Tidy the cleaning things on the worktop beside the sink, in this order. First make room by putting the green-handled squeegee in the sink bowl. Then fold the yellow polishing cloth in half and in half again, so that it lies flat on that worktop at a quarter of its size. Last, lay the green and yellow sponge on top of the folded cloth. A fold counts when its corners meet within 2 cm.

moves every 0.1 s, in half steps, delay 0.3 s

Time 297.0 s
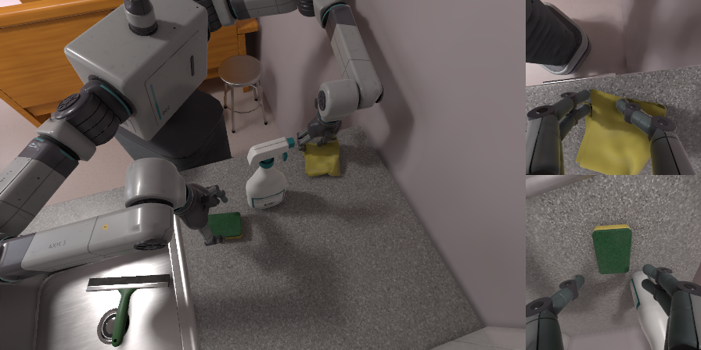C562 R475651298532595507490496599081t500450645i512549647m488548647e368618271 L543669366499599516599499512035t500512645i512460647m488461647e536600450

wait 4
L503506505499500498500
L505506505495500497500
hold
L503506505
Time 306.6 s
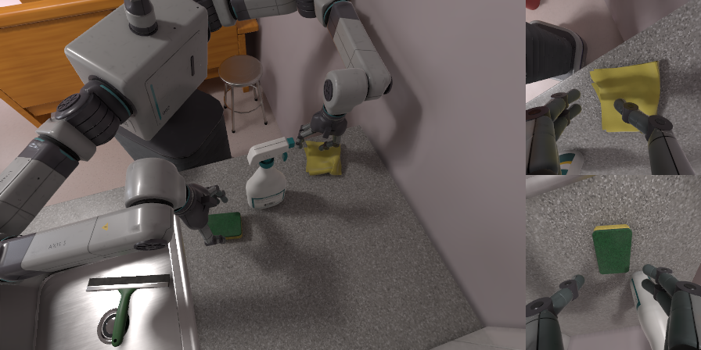C562 R475651298532595507490496599081t500450645i512549647m488548647e368618271 L543662357496600503595505470046t500509645i512446647m488446647e536601450

L496498481489532502500
L498498481492532500500
L498498481492532500500
L496498481491530502500
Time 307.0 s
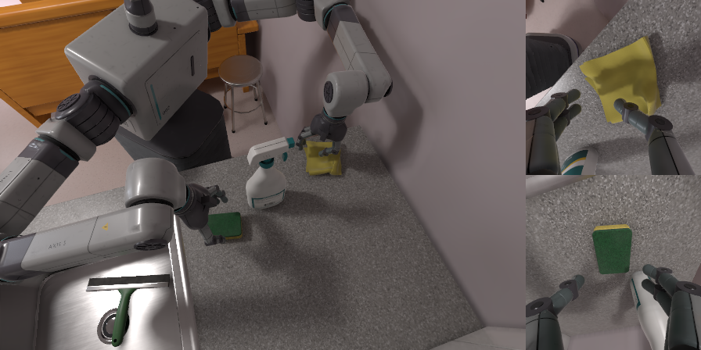C562 R475651298532595507490496599081t500450645i512549647m488548647e368618271 L543662353496600498586503450046t500509645i512446647m488446647e536603448

L497498485491524502500
L498498489494518501500
L499498496496510499500
hold
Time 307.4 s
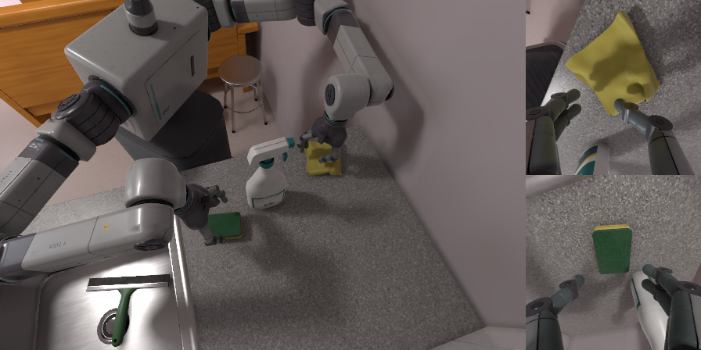C562 R475651298532595507490496599081t500450645i512549647m488548647e368618271 L542662348493600493572500431046t500509645i512446647m488446647e536605446

L499496504
L499496504500500500500
Lm500495500
Lm500498501
hold
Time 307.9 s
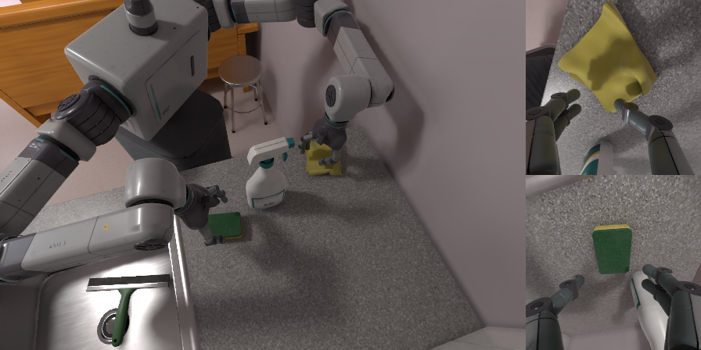C562 R475651298532595507490496599081t500450645i512549647m488548647e368618271 L542662347493599492569499427046t500509645i512446647m488446647e536606446

Lm500499501
Lm500498500
Lm500497500
Lm500497500
hold
Lm500498500
Lm500498500
Lm500498500
Lm500498500
Lm500498500
Lm500498500
L501498506500492500500m500498500
L504498511500484498500m500498500
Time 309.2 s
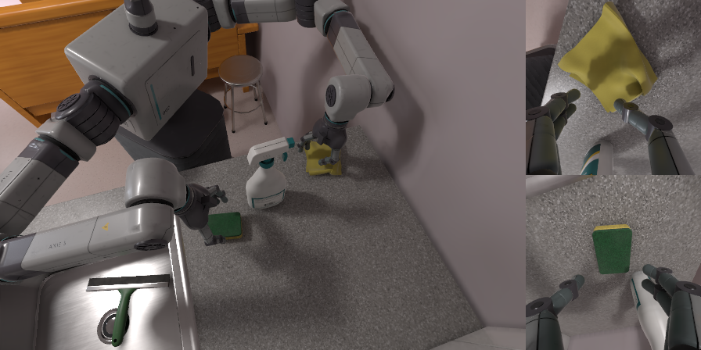C562 R475651298532595507490496599081t500450645i512549647m488548647e368618271 L542662347493599492569499427051t500509645i512446647m488437648e536606446

L505496515502476499500m500498500
L506496516502472499500m500498500
L504496517502470499500m500498500
L506496518502468499500m500497500
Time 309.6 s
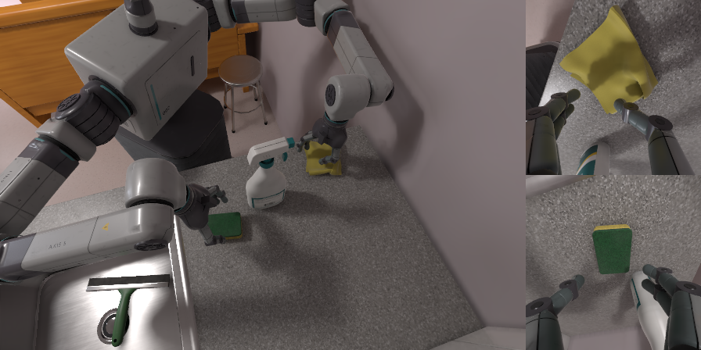C562 R475651298532595507490496599081t500450645i512549647m488548647e368618271 L543662348495600492575499434052t500509645i512446647m488435647e536605447

L506496518504468499500e497486503
L506498516504468499500m500497500e498490501
L505496515502470499500m500497499e499494504
L506498518502470499500m500496499e500494502
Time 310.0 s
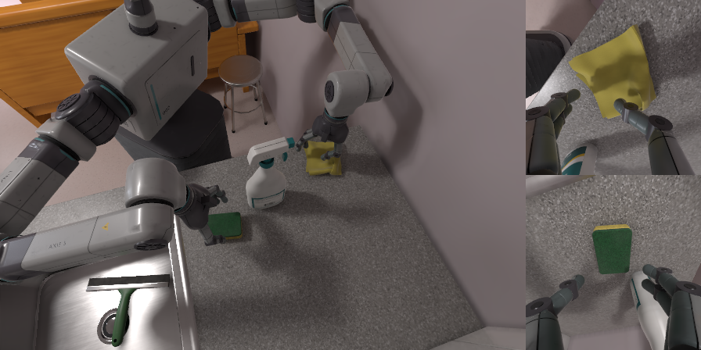C562 R475651298532595507490496599081t500450645i512549647m488548647e368618271 L544662351497600493588499453054t500509645i512446647m488431647e536603449

L506496518503470497500e499494504
L506496518503470497500e500496502
L506496516502470499500m500497499
L506496516504468499500
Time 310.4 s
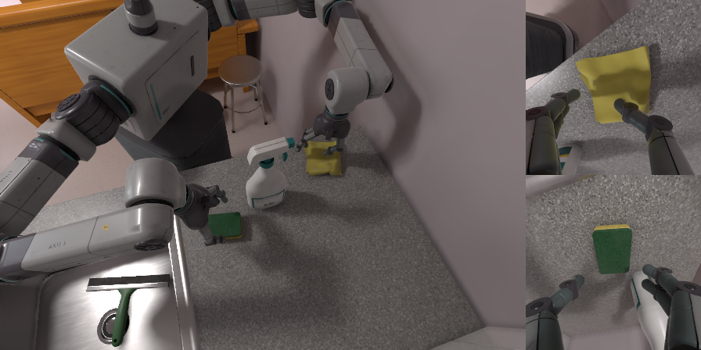C562 R475651298532595507490496599081t500450645i512549647m488548647e368618271 L546662354500600495596499470055t500509645i512446647m488428647e536602451

L504498517504470499500
L504496517502470499500m500498500
L506498518502470499500
L506500516502470499500
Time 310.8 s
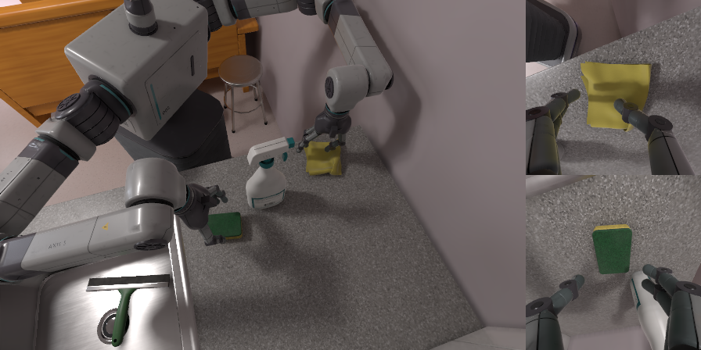C562 R475651298532595507490496599081t500450645i512549647m488548647e368618271 L547662357502600498600498495057t500509645i512446647m488425646e536600452

L504514511502480499500
L503524507502488499500
L501520504500496500500
hold
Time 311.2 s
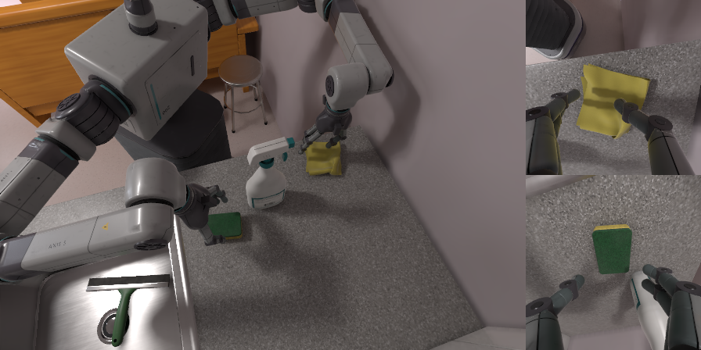C562 R475651298532595507490496599081t500450645i512549647m488548647e368618271 L549663360503600500599497514058t500509645i512446647m488423646e536599454

hold
L497496503
hold
hold
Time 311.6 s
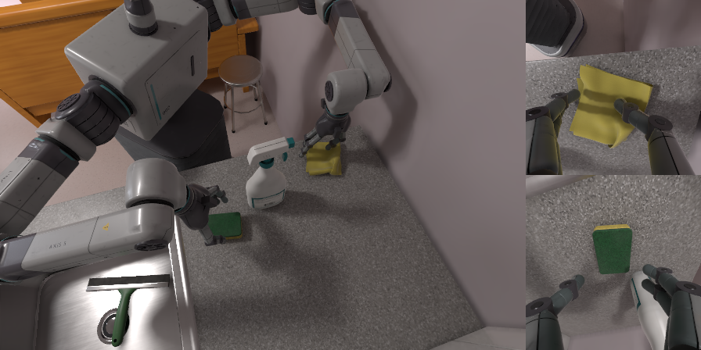C562 R475651298532595507490496599081t500450645i512549647m488548647e368618271 L549666360503600500599497516057t500509645i512446647m488424646e536601454

Lm500493496
Lm500491495
Lm500491495
Lm500494496
Lm500496498
hold
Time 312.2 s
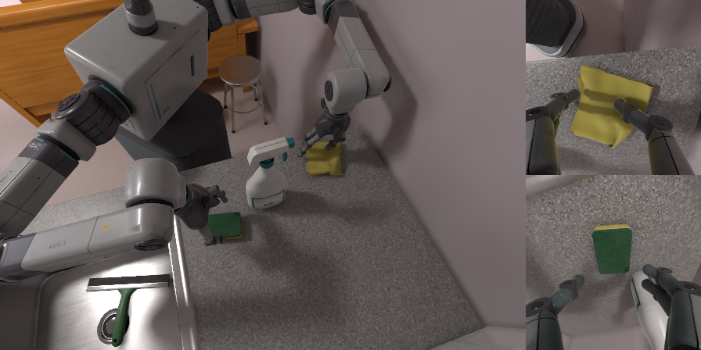C562 R475651298532595507490496599081t500450645i512549647m488548647e368618271 L549666360503600500599497516061t500509645i512446647m488417643e536601454

hold
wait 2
L499504504
L499508504500500498500
L501510506
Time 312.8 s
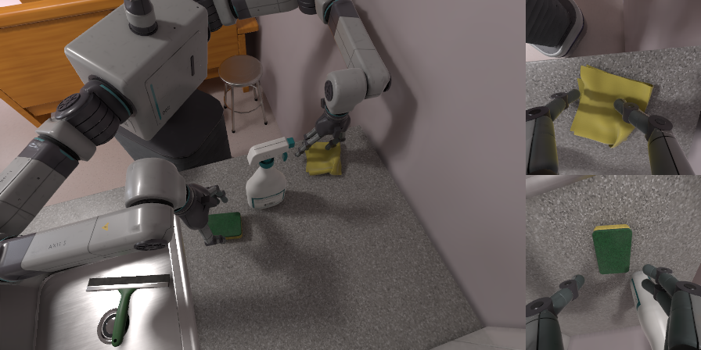C562 R475651298532595507490496599081t500450645i512549647m488548647e368618271 L549666360503600500599497516063t500509645i512446647m488412640e536601454

L499508504
L499506504
hold
hold
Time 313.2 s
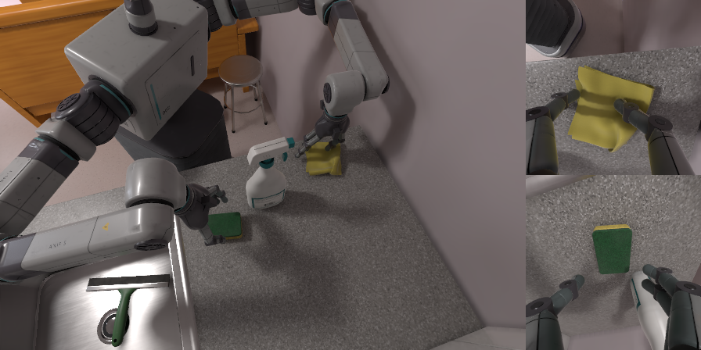C562 R475651298532595507490496599081t500450645i512549647m488548647e368618271 L549668360504600501599496516063t500509645i512446647m488412640e537601454

hold
L499498504
hold
L499500504
hold
L499500504
L499500504
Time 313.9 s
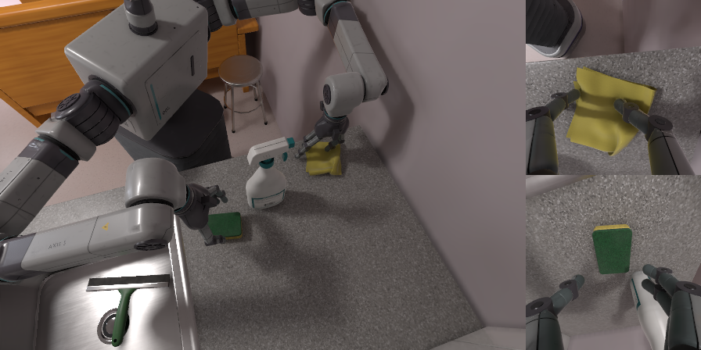C562 R475651298532595507490496599081t500450645i512549647m488548647e368618271 L549668361504600501599496516063t500509645i512446647m488412640e537602454

hold
hold
hold
hold
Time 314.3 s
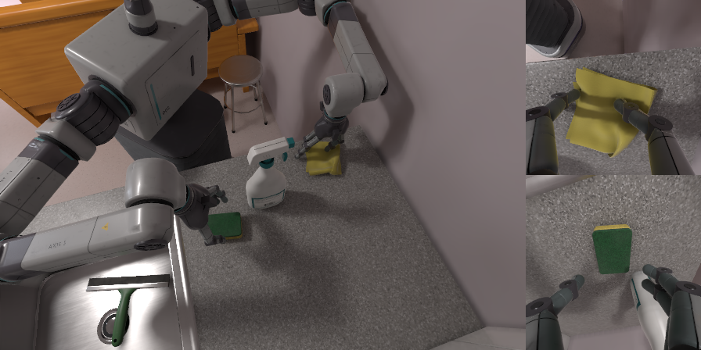C562 R475651298532595507490496599081t500450645i512549647m488548647e368618271 L549669361504600501599496516063t500509645i512446647m488412640e537602454

hold
L498498501500500498500
L498498501501500496500
hold
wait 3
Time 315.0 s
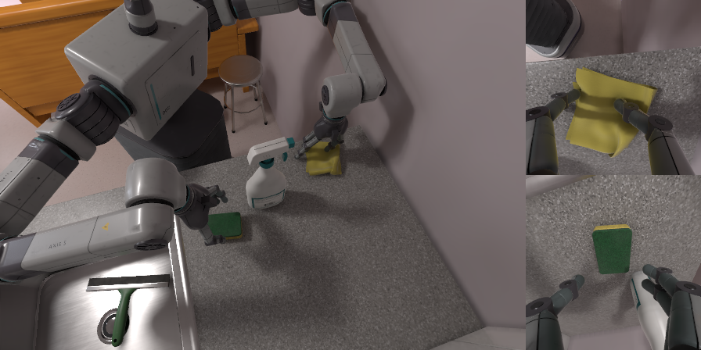C562 R475651298532595507490496599081t500450645i512549647m488548647e368618271 L549669361506600501599494515063t500509645i512446647m488412640e537601454

hold
L499500504500500498500
L499500504501500496500
hold
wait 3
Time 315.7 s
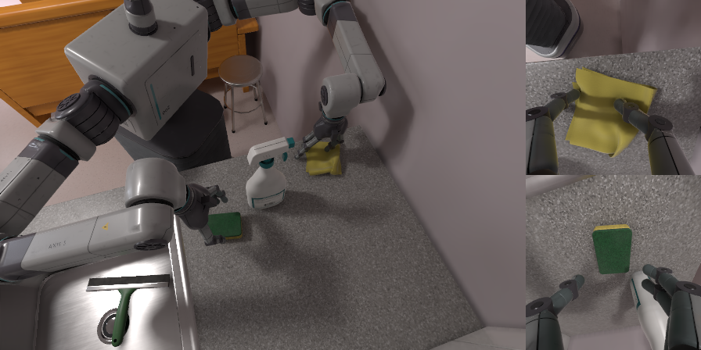C562 R475651298532595507490496599081t500450645i512549647m488548647e368618271 L549669361507600501599493515063t500509645i512446647m488412640e536601454

hold
L496500509
L494500515
L493500519
L495502521
L495502521
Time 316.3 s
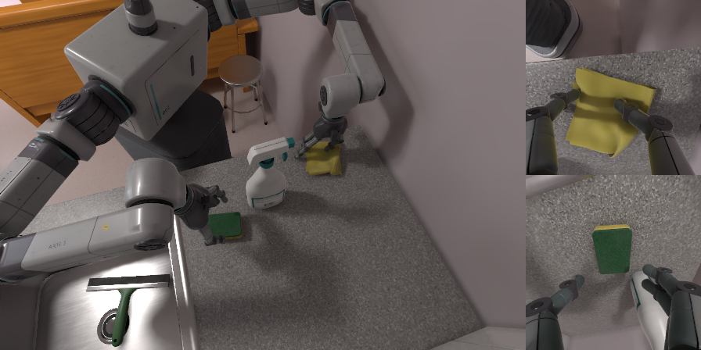C562 R475651298532595507490496599081t500450645i512549647m488548647e368618271 L549669361507600502599493515063t500509645i512446647m488412640e537601455

L493502519
L493500519
L495500519
L495502521
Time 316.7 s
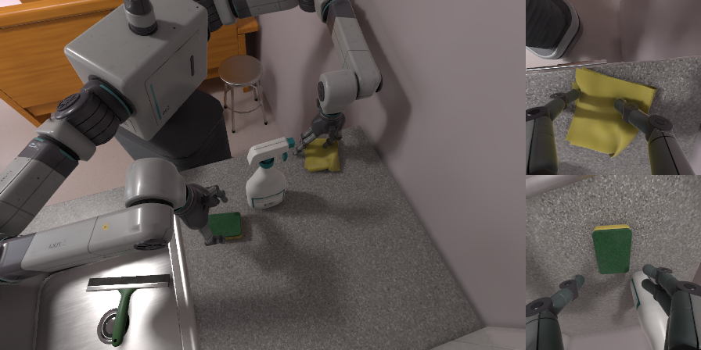C562 R475651298532595507490496599081t500450645i512549647m488548647e368618271 L547669365507600501599493516063t500509645i512445647m488412640e537601458

L493502521
L493502519
L496502516
hold
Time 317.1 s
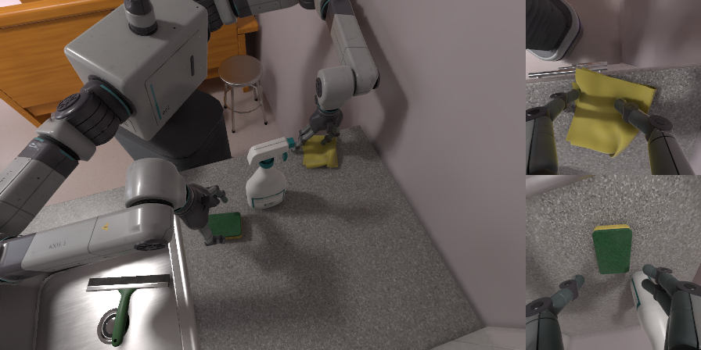C562 R475651298532595507490496599081t500450645i512549647m488548647e368618271 L546669368507600501599493515063t500509645i512445647m488412640e537600461

hold
hold
hold
hold
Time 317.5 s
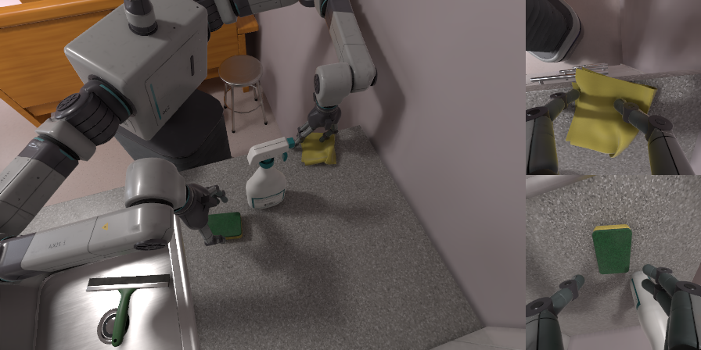C562 R475651298532595507490496599081t500450645i512549647m488548647e368618271 L546669370507600501599493516063t500509645i512445647m488412640e537600463

R490488524t500507500i500495500m500495500
R482480549t500513500i500489500m500489500
R477470579496498499500i500488500m500489500
R478468600494496499500t500509500i500488500m500489500
R490472613490494498500t500504500i500495500m500495500
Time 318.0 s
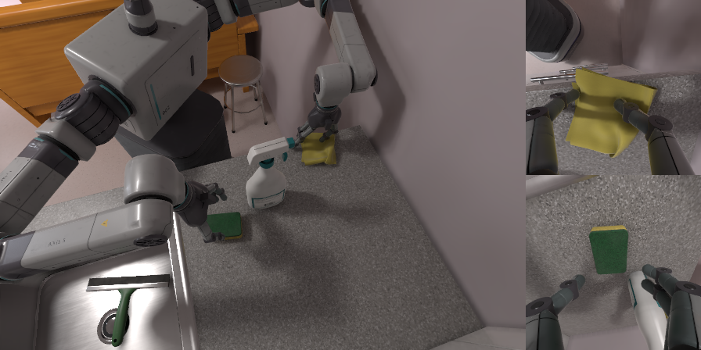C562 R473649303532594507490496599071t500456645i512545647m488544647e368617272 L546669370507600502599493515063t500509645i512445647m488412640e537600463

R503480618486490497500t500499500i500499500m500499500
R521490618481486495500t500504499i500497499m500497499e611436490
R535500611479484495500t500502500i500498500m500498500
R549508606473482494500t500505499i500496499m500496499
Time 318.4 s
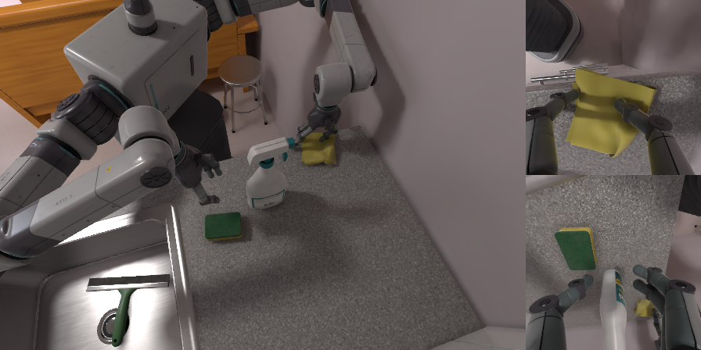C562 R471644324533594502486503599054t500464646i512535647m488536647e378611269 L546669370507600502599493516063t500509645i512445647m488412640e537600463

R558514602471480491500t500500501i500499500m500499500
R560518592471480491500e650434550
R557520581473480492500e635444563 Le500494498
R551520570473480492500e614456566
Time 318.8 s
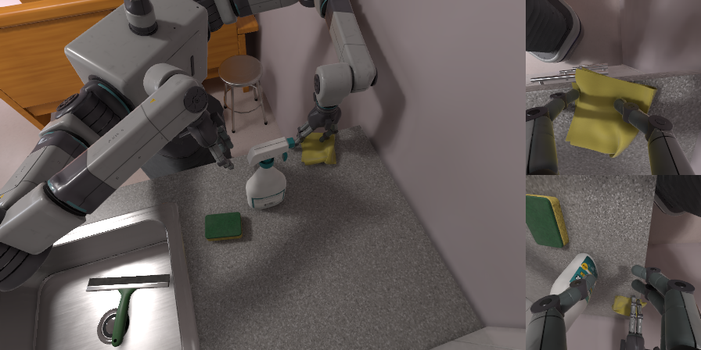C562 R481646345538592489474522594048t500467645i512532646m488533646e409596273 L546669370507600502599493515063t500509645i512445646m488412640e537601463

R545520560475482492500
R528512538485488494500
R509504514
hold
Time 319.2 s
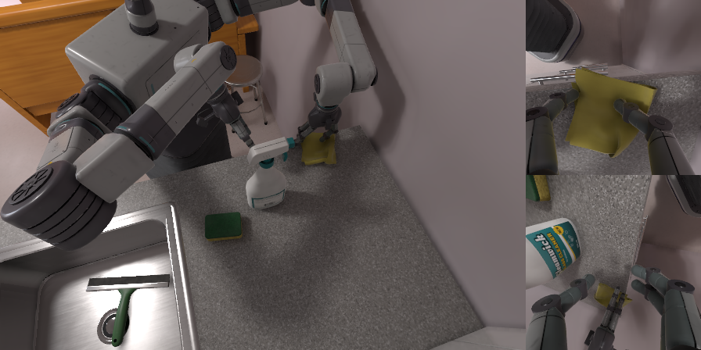C562 R493650359545586477464541584050t500465646i512533646m488533646e434585287 L546669370507600502599493515063t500509645i512445647m488412640e537599463

hold
hold
R517506516490494498500
R535516533482488496500
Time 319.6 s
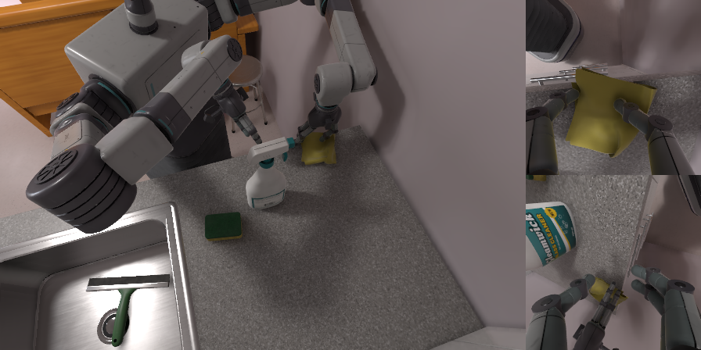C562 R494651361546585476463543582050t500465646i512533646m488533646e437585289 L546669370507600502599493515063t500509645i512445646m488412640e537599463

R541520543479486495500
R540520540479486493500
R537520534479486493500
R536520531479486493500e544490558
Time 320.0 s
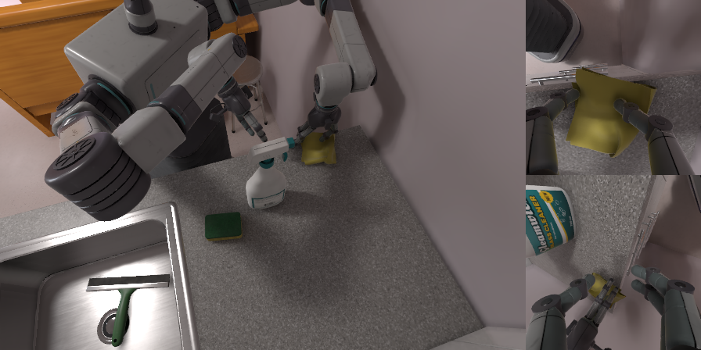C562 R500654366550582471458552575050t500465646i512533646m488533646e445583296 L546669370507600502599493515064t500509645i512445646m488412640e537599463

R534520531479486493500
R534518531481486493500
R534520531481486495500
R534518529481486493500
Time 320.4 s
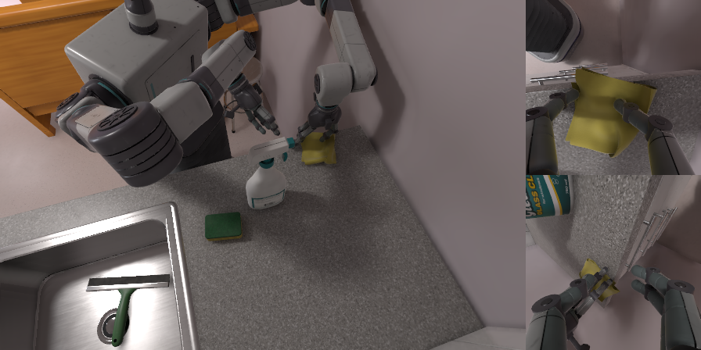C562 R508658373557574465454564562050t500465646i512533646m488533646e455581309 L546669370507600502599493515064t500509645i512445646m488412640e537599463

R534520531481486493500
R534520531481486493500
R534520529481486495500
R535520527481486493500
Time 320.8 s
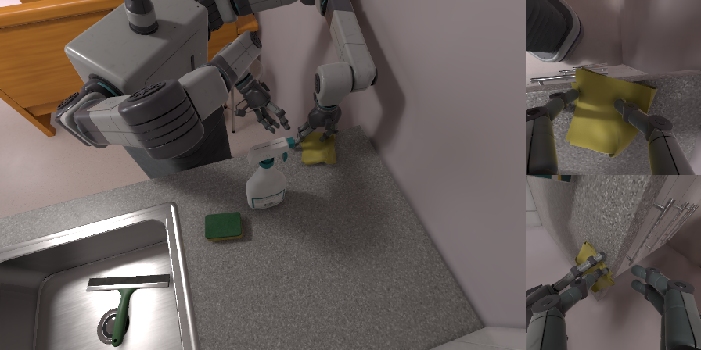C562 R516663379563567460452574547050t500465646i512533646m488533646e462582320 L546669370507600501599493515064t500509645i512445646m488412640e537599463

R534526520485490494500
R530530511489492495500e516512535
R525528500
R516522494
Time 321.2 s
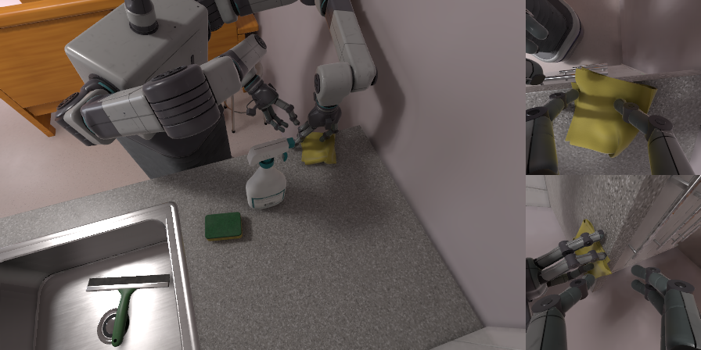C562 R523668384569559458451581533050t500465646i512533646m488533646e467584331 L546669370507600501599493516064t500509645i512445646m488412640e537599463

R508510494500500500500
hold
R496498499 L498500501
hold
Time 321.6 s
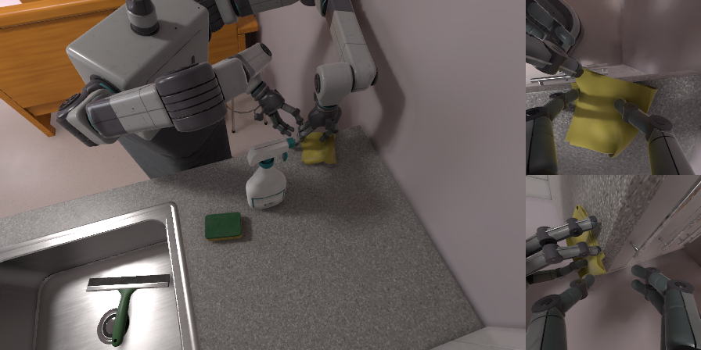C562 R528673384570557458451582530050t500465646i512533646m488533646e469586334 L546669370506600501599493515064t500509645i512445646m488412640e537600463

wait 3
R497496497
hold
hold
R498498500
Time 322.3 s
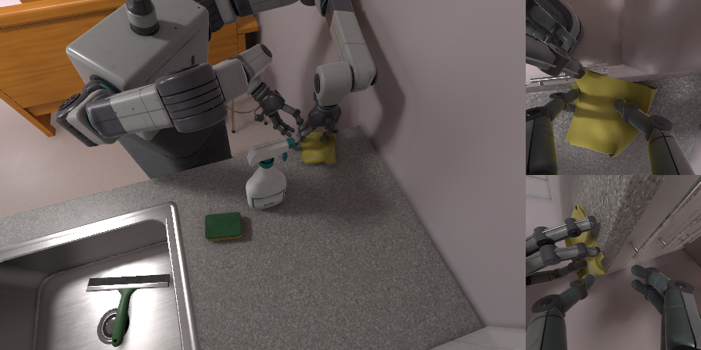C562 R528673384570557458451582530050t500465646i512533646m488533646e469586334 L546669370507600501599493515064t500509645i512445647m488412640e537599463

hold
R503498497t500506499i500495500m500495500
R510496492i500490500m500490500
R517496488500498500500i500495500m500495500
R520496486t500505500i500496500m500495500
R520498486t500504500i500497500m500497500
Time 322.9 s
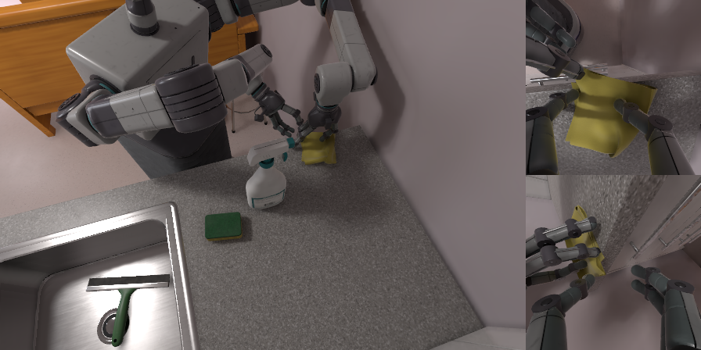C562 R528673383570557458451582530046t500468646i512531646m488531646e469586333 L546669370507600501599493515064t500509645i512445647m488412640e537599463

R520496486t500504500
R519496488m500498500
R515496489
R510498492t500503500i500498500m500498500
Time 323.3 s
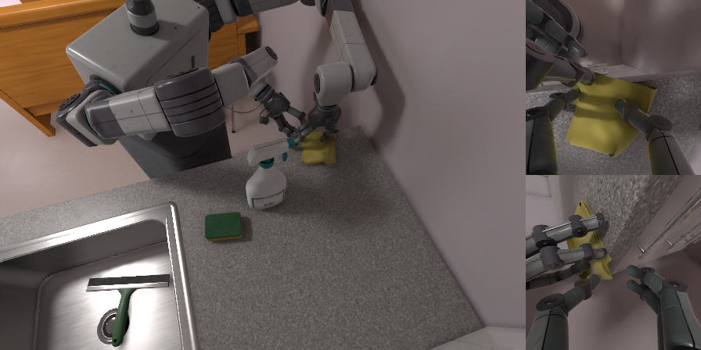C562 R532673381570558458451582529035t500473645i512525646m488525646e469586331 L546669370507600501599493515064t500509645i512445647m488412640e537599463

Rt500507498i500494499m500494499
R500496498t500501500i500499500m500499500
Rt500498501i500501501m500501501
Ri500503501m500503501
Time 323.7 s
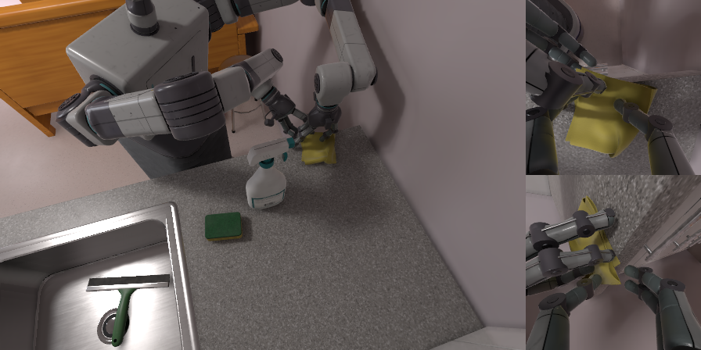C562 R536673379570558458451582529029t500477645i512522646m488523646e468587330 L546669370507600501599493515064t500509645i512445647m488412640e537599463

hold
Rt500503500i500496500m500496500
Rt500505500i500495500m500494500
Rt500506500i500494500
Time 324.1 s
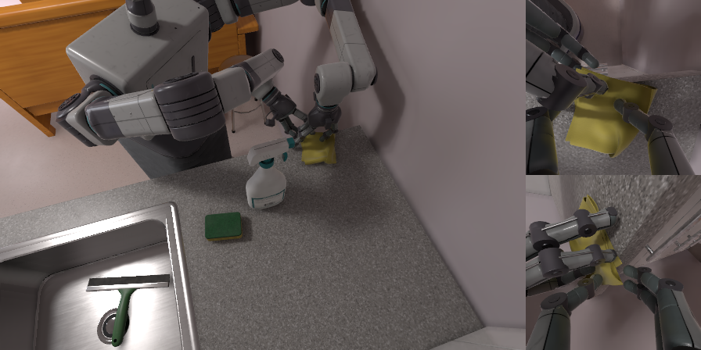C562 R536672379570557458451582529029t500476646i512522647m488523647e468587330 L546669370507600501599493515064t500509645i512445647m488412640e537599463

Rt500505500i500494500m500494500
Rt500505500i500494500m500494500
Rt500505500i500494500m500494500
Rt500505500i500494500m500494500
Rt500505500i500494500m500494500
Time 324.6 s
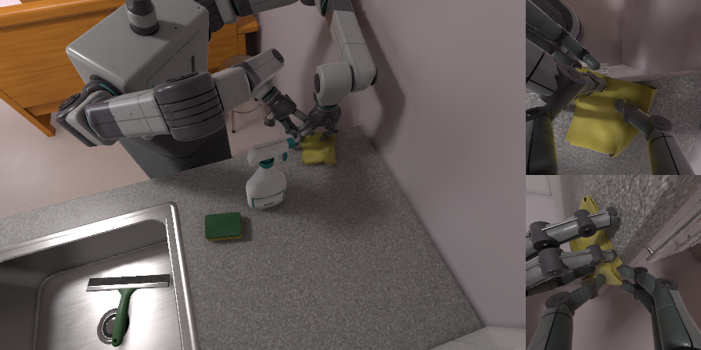C562 R536672379570557458451582529016t500483646i512516647m488516647e468587330 L546669370507600501599493515064t500509645i512445647m488412640e537599463

Rt500505500i500494500m500494500
Rt500506500i500494500m500494500
Rt500506499i500493499m500494499
Rt500507499i500492499m500493499
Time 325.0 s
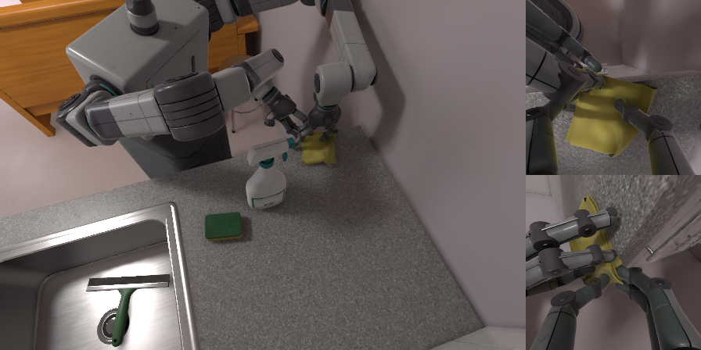C562 R536672379570557458451582529004t500488646i512509647m488509647e468587330 L546669370507600501599493515064t500509645i512445647m488412640e537599463

Rt500505498i500495498m500496499
Rt500509496i500493496m500494497
Rt500511496i500491496m500493497
Rt500511495i500491496
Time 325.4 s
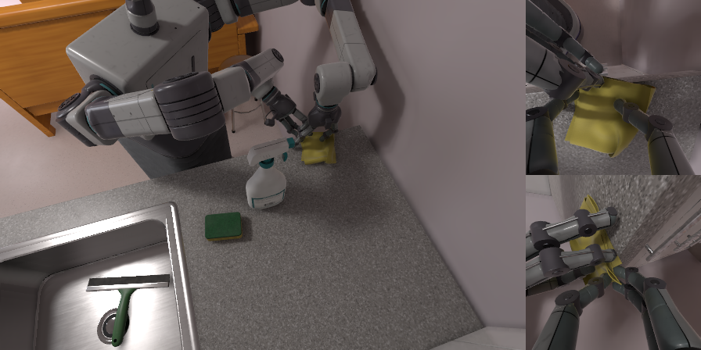C562 R536672379570557458451582529000t500489647i512507649m488505648e468587330 L546669370507600501599493515063t500509645i512445647m488412640e537599463

Rt500512495i500490496m500492497
hold
Rt500513494i500489495m500491496
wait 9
R496498499 L496498499499500494500
L496496499500500490500
R496498501 L496494499501500486500
Rt500510496i500491496m500494497 L496494499503500486500
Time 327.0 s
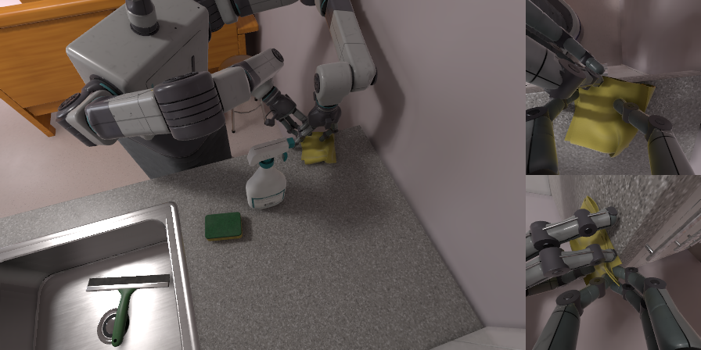C562 R536672379570557458451582529000t500492646i512506648m488502647e468587330 L546669370507600502599493516063t500508645i512445647m488412640e537599463

R498498501t500507497i500493497m500496498 L496496499503500488500
R498498501t500506498i500494498m500497499 L496498499502498490500
hold
L498500500
